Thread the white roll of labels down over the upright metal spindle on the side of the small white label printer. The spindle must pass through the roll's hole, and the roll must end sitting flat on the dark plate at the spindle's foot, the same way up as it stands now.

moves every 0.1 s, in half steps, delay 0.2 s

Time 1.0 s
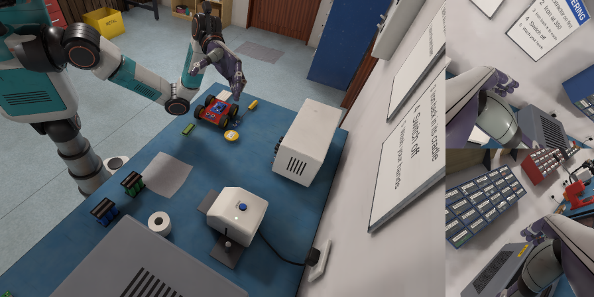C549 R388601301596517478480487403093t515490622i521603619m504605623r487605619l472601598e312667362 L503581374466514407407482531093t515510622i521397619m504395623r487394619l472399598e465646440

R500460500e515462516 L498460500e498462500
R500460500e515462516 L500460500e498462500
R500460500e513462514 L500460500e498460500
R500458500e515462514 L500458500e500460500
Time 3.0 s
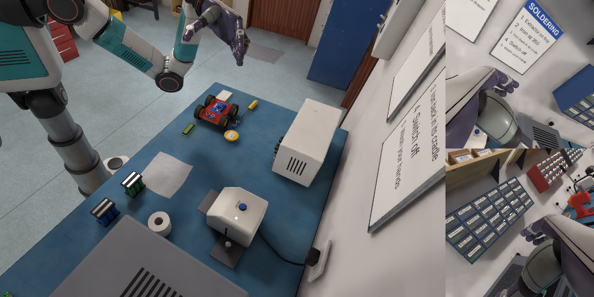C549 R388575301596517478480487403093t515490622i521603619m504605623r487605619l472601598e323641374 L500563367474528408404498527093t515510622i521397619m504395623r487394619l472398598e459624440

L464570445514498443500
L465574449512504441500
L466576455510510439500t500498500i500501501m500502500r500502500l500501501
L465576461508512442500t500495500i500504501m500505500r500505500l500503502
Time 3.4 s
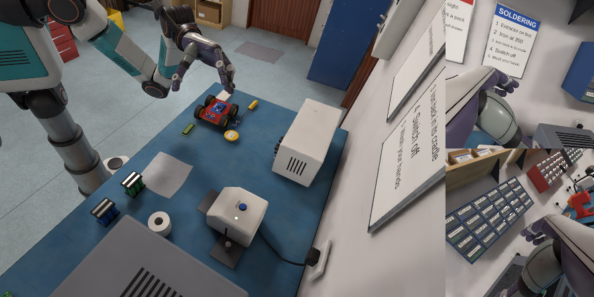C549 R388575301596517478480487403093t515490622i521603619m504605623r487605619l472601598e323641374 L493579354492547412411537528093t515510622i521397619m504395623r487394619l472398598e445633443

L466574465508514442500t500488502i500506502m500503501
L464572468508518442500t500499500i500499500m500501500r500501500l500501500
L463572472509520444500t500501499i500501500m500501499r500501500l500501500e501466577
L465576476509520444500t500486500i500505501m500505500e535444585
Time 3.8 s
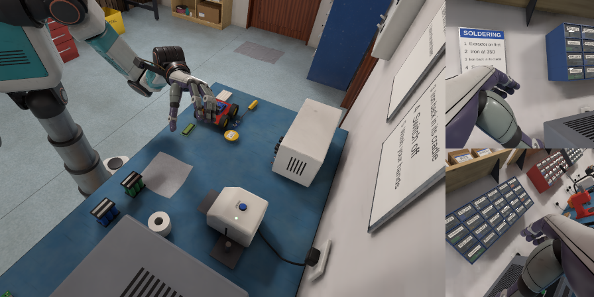C549 R388575301596517478480487403093t515490622i521603619m504605623r487605619l472601598e323641374 L485597346506553416441570540087t515502623i521401620m504398623r487399619l472401600e433634454

L468580479507522444500t500501500i500499500m500501500r500501500l501500500e569418581
L472584480507526446500i500499500l500499500
L475584482505530448500
L473582484504536451500
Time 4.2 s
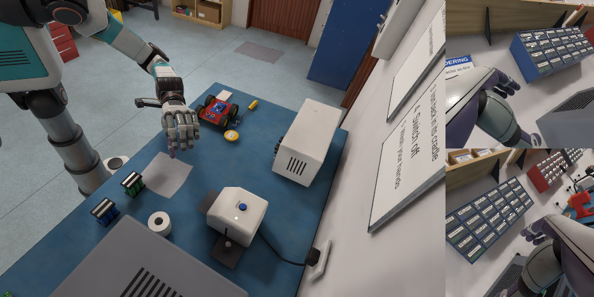C549 R388575301596517478480487403093t515490622i521603619m504605623r487605619l472601598e324641373 L479615341515554417483584552086t515502623i521400620m504401623r488400620l472401600e447617471

L471578487504538453500l500501500
L472574491502540455500
L473570495502540455500
L477566498502540453500
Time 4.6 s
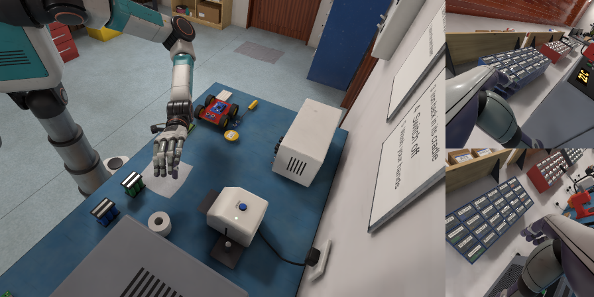C549 R388575301596517478480487403093t515490622i521603619m504605623r487605619l472601598e323641374 L472633338511551415530580552089t515505622i521401620m504400623r488400620l472402600e471595464

L482562501502538453500
L484560503504538453500
L484558501506536452500
L486554500507534456500
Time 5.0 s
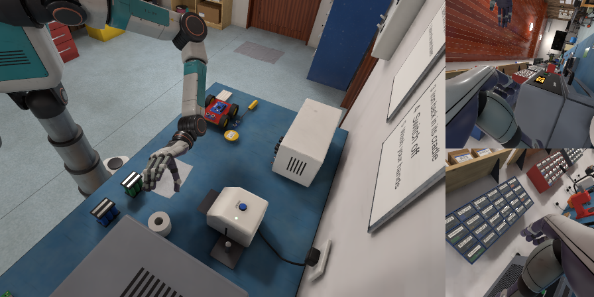C549 R388575301596517478480487403093t515490622i521603619m504605623r487605619l472601598e324641374 L467648338504549413570560537089t515505622i521401620m504400623r488400620l472402600e480590452

L486546500508530462500
L487538498508526466500
L489534498507522470500
L493528497506520475500
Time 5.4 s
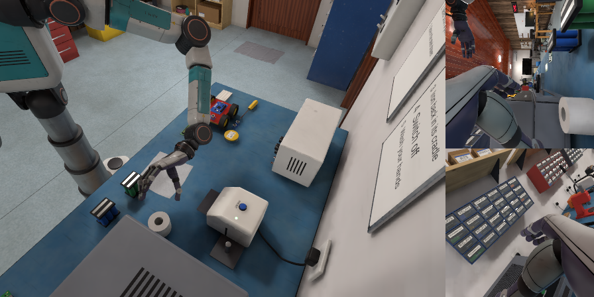C549 R388575301596517478480487403093t515490622i521603619m504605623r487605619l472601598e324641374 L464659338500553415592533520089t515505622i521401620m504400623r488400620l472402600e483590444

L495524497504518477500
L495520497504516479500
L495518497503512483500
L497510496503506491500
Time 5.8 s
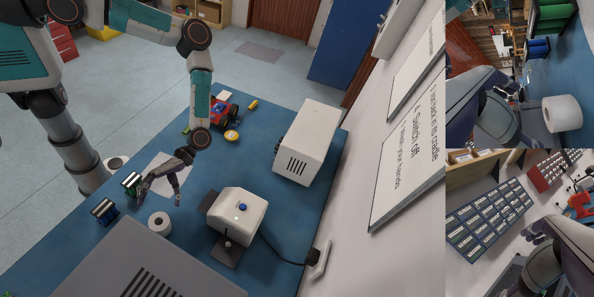C549 R388575301596517478480487403093t515490622i521603619m504605623r487605619l472601598e324641374 L463665337498556417599514507089t515505622i521401620m504400623r488400620l472402600e484590439

L498502500502502498500
hold
hold
hold
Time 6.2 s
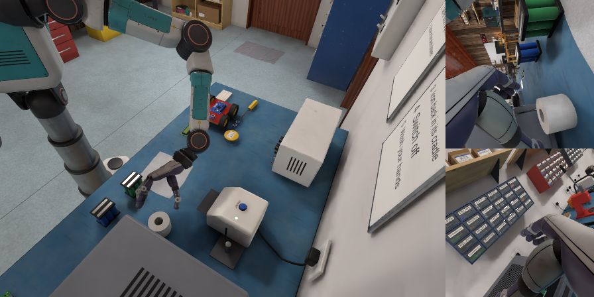C549 R388575301596517478480487403093t515490622i521603619m504605623r487605619l472601598e324641374 L463667337498557418599510505089t515505622i521401620m504400623r488400620l472402600e484590438

hold
L498516490t500498500i500503501m500503500r500503500l500499500
L497532482t500497499i500504501m500505500r500505500
L496540478r500504500
L498542478t500501500i499500500m500501500l500501501
L497536482t500495501i500503501m500501500l500504502
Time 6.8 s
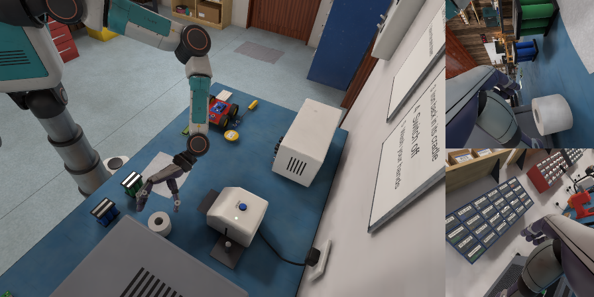C549 R388575301596517478480487403093t515490622i521603619m504605623r487605619l472601598e324641374 L462671334498557418599511505083t515502622i521404621m504404623r488404620l472401600e481597435

L500526486t500498500i500499500l501500500
L500524488t500499500i501500500l500501501
L498520490t500493500i500504501m500503500l500502501
L499510494t500500499i500501500m499500500
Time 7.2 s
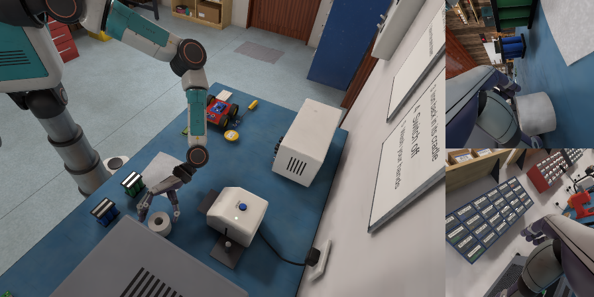C549 R388575301596517478480487403093t515490622i521603619m504605623r487605619l472601598e324641373 L462679330498557418599511505080t515500622i521405622m504405623r488405620l472403601e478604430

L500502500t500501500m500499500
hold
Lt500500501i500502500m500502500r500501500l500501501
Lt500496500i500505501m500505500r500504500l500504502
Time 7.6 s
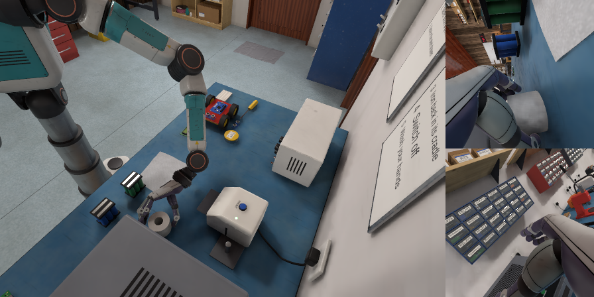C549 R388575301596517478480487403093t515490622i521603619m504605623r487605619l472601598e324641373 L462681329498557418599511505078t515499622i521406622m504405623r488405620l472405602e477605430

Li500503501r500504500
Li500504501m500505500r500504500l500504502
Lt500497500i500506501m500505500r500504500l500504501
Li500505500m500505500r500504500l500504501
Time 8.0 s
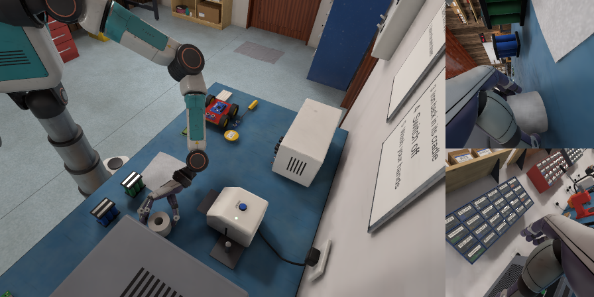C549 R388575301596517478480487403093t515490622i521603619m504605623r487605619l472601598e324641374 L462681329498557418599511505071t515496622i521410623m504410623r488408620l472409604e478605430

Lt500497500i500503500m500505500r500504500
Lt500497500m500505500r500504500l500499500
Lt500498500i500501500m500505500r500504500
Lt500501500i500503500m500500499r500505500l501500500
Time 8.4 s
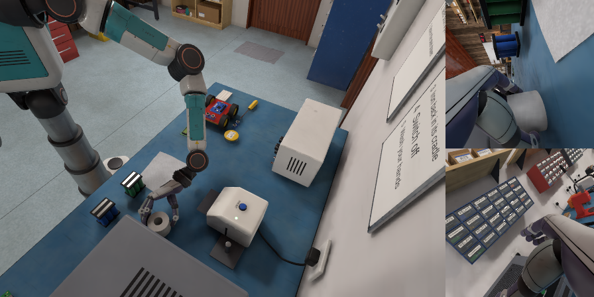C549 R388575301596517478480487403093t515490622i521603619m504605623r487605619l472601598e324641374 L462681329498557418599510505063t515493622i521416623m504415623r488413620l472413605e478605430

Lm500499500r500505500l501503501
Lr500505500
Lt500494500i500498500m500501500r500502500l500503501
Lt500487499i500502500m500503500l500505501
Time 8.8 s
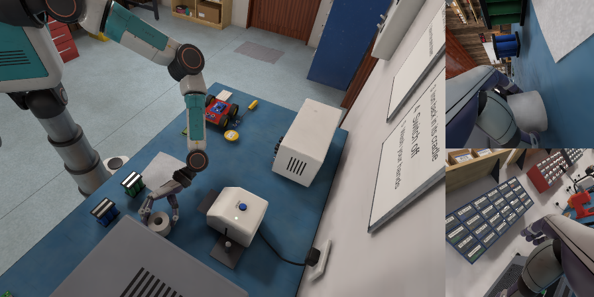C549 R388575301596517478480487403093t515490622i521603619m504605623r487605619l472601598e324641374 L462681329498557418599510505063t515495622i521418623m504415623r488418620l473414605e478605430

L500500500t501480498i500506500m500505499r500502500
Lt501480497i500509500m500506499
Lt501481497i500510500m500509499
L500496500l500501501
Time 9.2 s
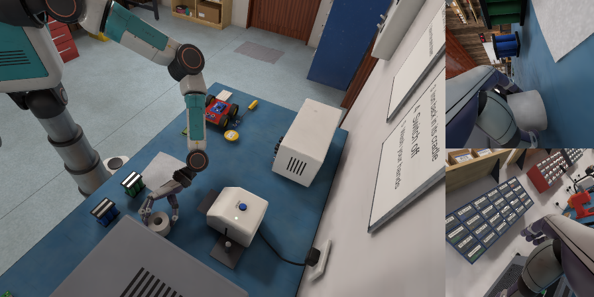C549 R388575301596517478480487403093t515490622i521603619m504605623r487605619l472601598e324641374 L462681329498557418599510505059t515490622i521417623m504415623r487418620l473419606e478605430

L500480500i499511500
L502466498498498500500t499482497r501504499
L507464495498486500500
L508470490500474500500
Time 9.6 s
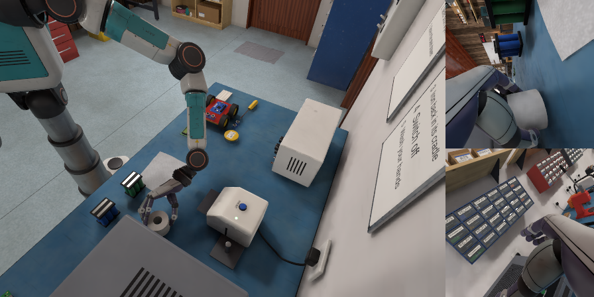C549 R388575301596517478480487403093t515490622i521603619m504605623r487605619l472601598e324641374 L462677329498557418599510505058t517490622i521417623m504416623r487418620l473420607e479602431

L512476488500468500500
L516476487500464500500
L518476485500462500500
L520476484498464500500
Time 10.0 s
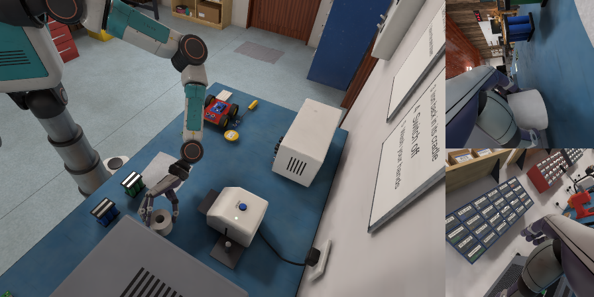C549 R388575301596517478480487403093t515490622i521603619m504605623r487605619l472601598e324641374 L466672326518557420595510529058t517490623i521417623m504416623r488418619l473420607e480599436

L522478484498464500500t497481497m501508499r500504500
L525478481500464500500
L527476481500464500500
L528476483500462500500
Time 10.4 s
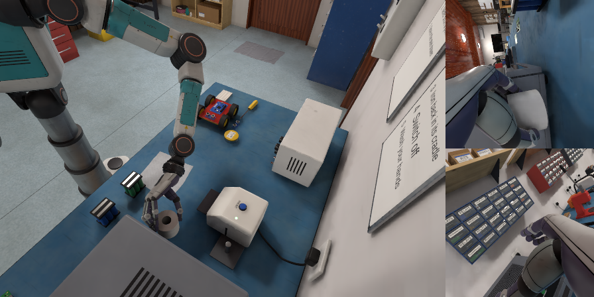C549 R388575301596517478480487403093t515490622i521603619m504605623r487605619l472601598e324641374 L472667322540557428583511554059t516490623i521417623m504416623r487418619l473420607e478601440

L528478485500462500500
L530478485498464498500
L532478484498464498500
L532478484500464500500
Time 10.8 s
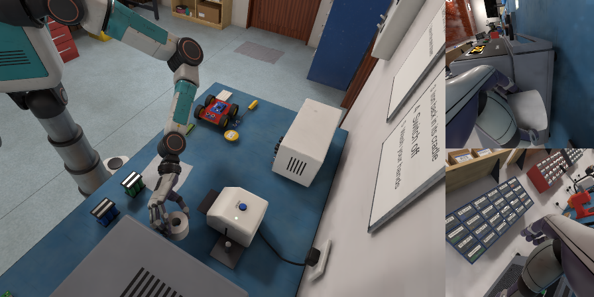C549 R388575301596517478480487403093t515490622i521603619m504605623r487605619l472601598e324641374 L481662319561557444561511578059t515490623i521417623m504416623r487419619l473420607e474607440

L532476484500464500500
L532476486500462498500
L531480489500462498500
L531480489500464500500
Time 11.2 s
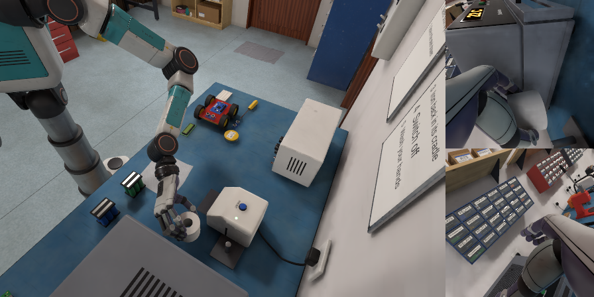C549 R388575301596517478480487403093t515490622i521603619m504605623r487605619l472601598e324641374 L489657316574557464536511593059t515490623i521417623m504416623r487419619l473420607e470614436

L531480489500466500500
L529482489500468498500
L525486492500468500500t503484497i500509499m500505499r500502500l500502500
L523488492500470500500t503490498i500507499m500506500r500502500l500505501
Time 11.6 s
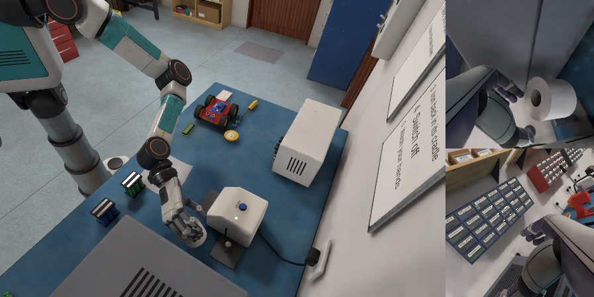C549 R388575301596517478480487403093t515490622i521603619m504605623r487605619l472601598e324641374 L496653315581557485511511599033t514473620i520427623m505423622r487422619l473420607e464621429

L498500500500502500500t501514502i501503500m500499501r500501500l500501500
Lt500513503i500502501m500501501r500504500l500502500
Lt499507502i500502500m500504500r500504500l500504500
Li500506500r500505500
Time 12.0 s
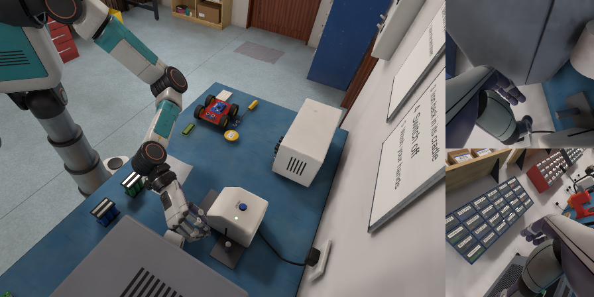C549 R388575301596517478480487403093t515490622i521603619m504605623r487605619l472601598e324641373 L496653315581557487508511599036t515479621i521431623m504425623r487424619l473423607e463623427

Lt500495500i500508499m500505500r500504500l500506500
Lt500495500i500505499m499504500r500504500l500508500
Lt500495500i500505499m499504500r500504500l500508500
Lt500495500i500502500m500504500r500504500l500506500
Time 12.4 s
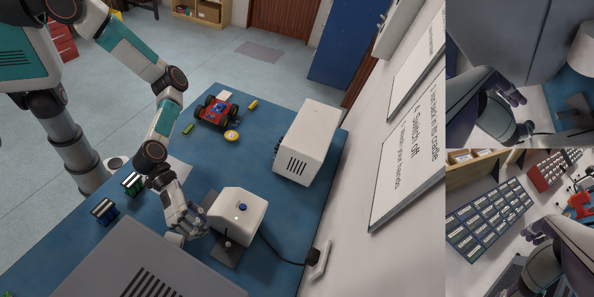C549 R388575301596517478480487403093t515490622i521603619m504605623r487605619l472601598e324641374 L496653315581557487509511599024t515475622i521439622m504432623r487431619l472433607e463623427

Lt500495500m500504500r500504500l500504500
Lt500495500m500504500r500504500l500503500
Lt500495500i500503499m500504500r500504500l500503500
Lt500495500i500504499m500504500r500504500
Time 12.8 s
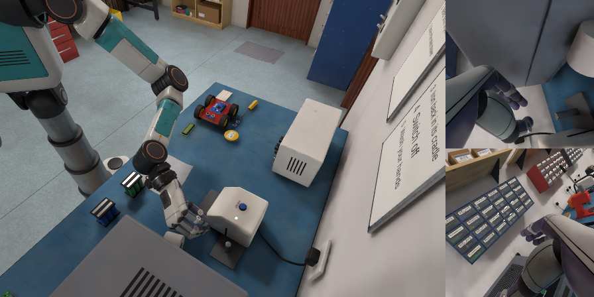C549 R388575301596517478480487403093t515490622i521603619m504605623r487605619l472601598e324641374 L496653315581557487509511599016t515470622i521440622m504437623r488435619l472438607e463623427

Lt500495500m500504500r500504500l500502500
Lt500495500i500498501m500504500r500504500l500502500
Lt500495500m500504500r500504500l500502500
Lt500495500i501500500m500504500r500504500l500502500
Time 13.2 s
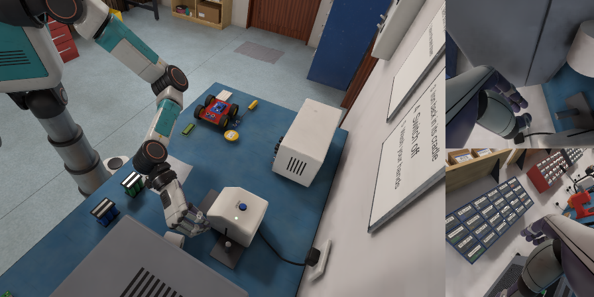C549 R388575301596517478480487403093t515490622i521603619m504605623r487605619l472601598e324641374 L496653315581557487509511599006t515464622i521443621m504442623r488440619l472441607e463623427

Lt500497500i500501500r500502500l500501500
L496500503497496505500t500506500i500496501m500494500r500495500l500494500
L492500503491490516500t499510500i500492501m500489500r500491500l500491500
L486500502484484525500t500513500i500490501m500487500r500491500l500490500
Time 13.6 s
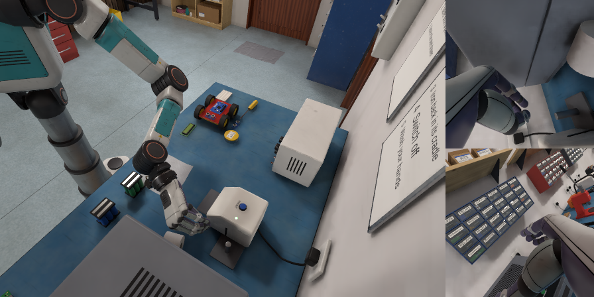C549 R388575301596517478480487403093t515490622i521603619m504605623r487605619l472601598e324641374 L496653315580558487507512599003t515461622i521441622m504444623r487442619l472441608e463623427

L482502503477480532500t500512500i500489500m500488500r500490500l500489500
L481504505476478537500t500512500i500489500m500489500r500489500l501489500
L481504505474476539500t500511500i500489500m500489500r500488500l501491499
L483504505475476541500t500511500i500489500m500489500r500488500l500490498
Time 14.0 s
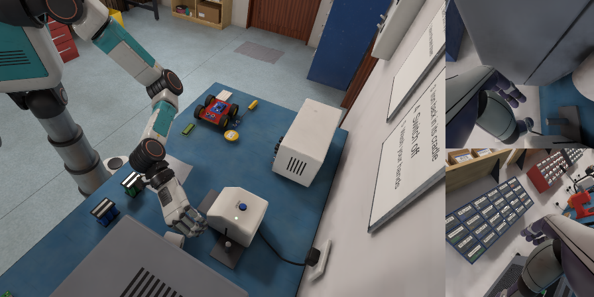C549 R388575301596517478480487403093t515490622i521603619m504605623r487605619l472601598e324641374 L492654316566574487488527596033t515476622i521428623m504428623r487429619l472426608e456628427

L483506505474476539500t500511500i500489500m500489500r500488500l500490498
L485506505476476539500t500511500i500489499m500490500r500489500l500491498
L485506505476478539500t500511500i500490499m500490500r500489500l500491497
L485506505476478537500t500509500i500493499m500492500r500492500l500492497e464518502
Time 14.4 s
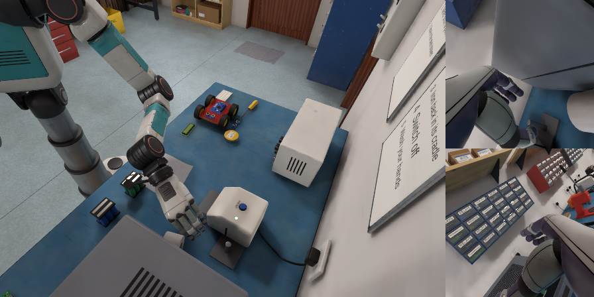C549 R388575301596517478480487403093t515490622i521603619m504605623r487605619l472601598e324641374 L487656316543588481461537584061t515490622i521414623m504414623r487413619l472414605e447634427

L487506504478478534500i500496499
L487504506479480532500
L487506506479480532500
L487506506479480530500
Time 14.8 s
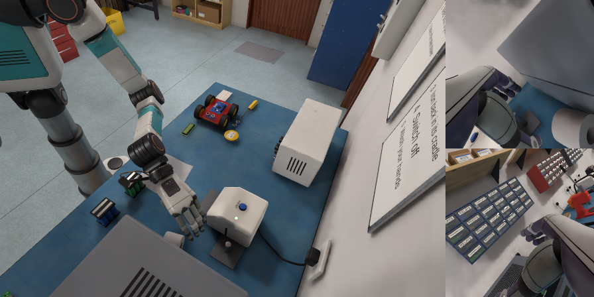C549 R388575301596517478480487403093t515490622i521603619m504605623r487605619l472601598e323641374 L483658317522593470438537569077t515499622i521407622m504406623r487406619l472406602e439638427

L487504504481482530500
L489504504482484527500
L489504506484484525500
L489504506484486525500
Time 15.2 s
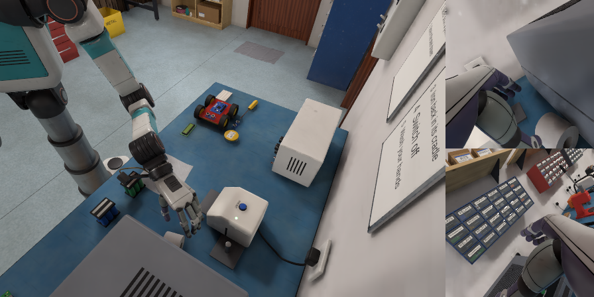C549 R388575301596517478480487403093t515490622i521603619m504605623r487605619l472601598e323641374 L480659318505591458421530554078t515499622i521407622m504406623r487406619l472406602e430641427

L490504504484486523500e482506503
L492506503486486523500e496502511
L492506503488486522500e493500509
L492506503487488520500e491500508
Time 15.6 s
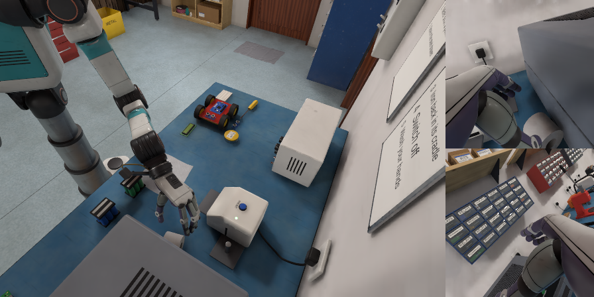C549 R388575301596517478480487403093t515490622i521603619m504605623r487605619l472601598e324641373 L477660318493584446410518540078t515499622i521407622m504406623r487406619l472406602e426643428

L492508503487488518500e498500513
L496508503487488518500e498500511
L498508500489490518500e497500507
L496510501489490518500e506498509
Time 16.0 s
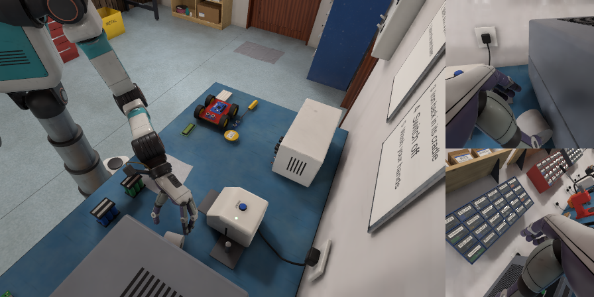C549 R388575301596517478480487403093t515490622i521603619m504605623r487605619l472601598e323641374 L476661318486576437405508530078t515499622i521407622m504406623r487406619l472406602e424643430

L498508500491490516500e503500508
L500506500493494509500
hold
hold
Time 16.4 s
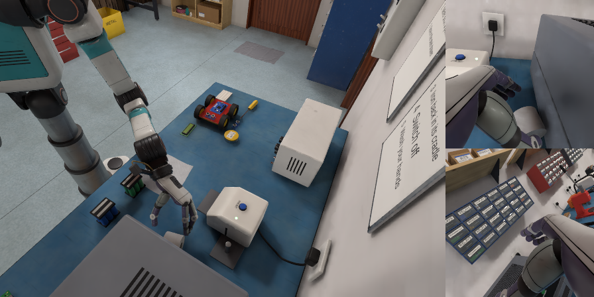C549 R388575301596517478480487403093t515490622i521603619m504605623r487605619l472601598e324641373 L475663318483571432403500524078t515499622i521407622m504406623r487406619l472406602e424643431

hold
L501518496t500497499i500502500m500502500r500502500l500502501
L503536491t500498500i500501500m500501500r500504500l500503501
L502540489t500492500i500504501m500502500
L503536491t500498500i500502501m500503500
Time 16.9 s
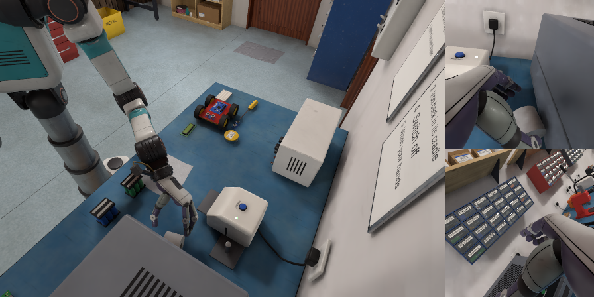C549 R388575301596517478480487403093t515490622i521603619m504605623r487605619l472601598e324641373 L476667317483571432403500525074t515497622i521408622m504407623r487407619l472408603e424643430

L501532494t500496500i500505501m500502500
L501524496t500502500i499500500
L502512498i500499500m500501500
hold
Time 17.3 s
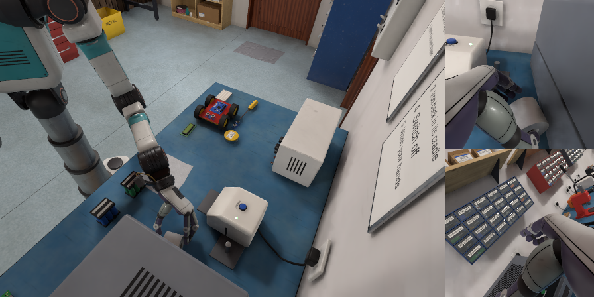C549 R388575301596517478480487403093t515490622i521603619m504605623r487605619l472601598e324641373 L476674315483571432403500525068t515493622i521412623m504409623r487409619l472409603e423643428

hold
Lt500498500i500502500m500502500r500502500l500496499
Lt500495500i500505500m500505500r500505500l500499500
Lt500495500i500506500m500505500r500505500
Li500507500m500505500r500505500l500503501
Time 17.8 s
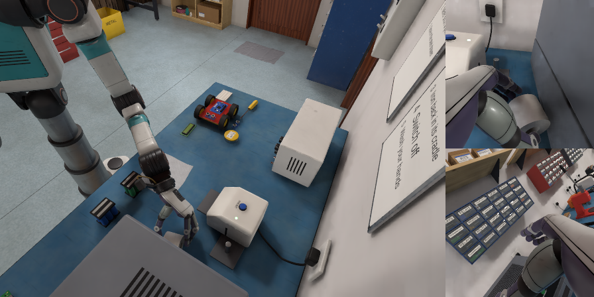C549 R388575301596517478480487403093t515490622i521603619m504605623r487605619l472601598e324641373 L476675315483571432403500524066t515493622i521413623m504412623r487412619l472407603e423643428

Lt500498500i500507500m500505500r500505500l500504501
Lt500498500i500507500m500505500r500505500
Lt500498500i500506500m500505500r500505500l500499500
Lt500497500i500505500m500505500r500505500
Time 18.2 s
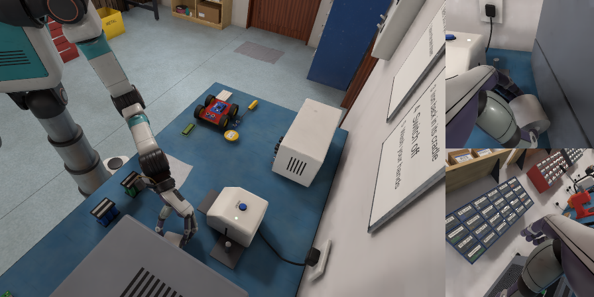C549 R388575301596517478480487403093t515490622i521603619m504605623r487605619l472601598e324641373 L476675315483571432403500524053t515489622i521422623m504419623r487419619l472411604e423643428

Lt500497500i500505500m500505500r500505500l500499500
Li500499500m500505500r500505500l500503501
Lt500501500m500505500r500505500l500504501
Lt500498500i500501500m500501500r500506500l500504501
